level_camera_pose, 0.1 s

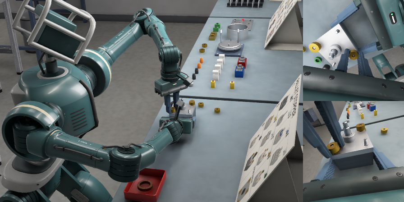R 47 916 1610, 22 30 93, 97 0 -23, 84. L 16 872 1617, 0 100 0, -85 0 -52, 22. Base. Camera 943, -3 46 89, 100 7 0
R512729653522530593597500477084 L504718654500600500415500448022 B500500500

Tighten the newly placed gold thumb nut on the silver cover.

R512729652522529593597500477074 L504718654500600500415500448035
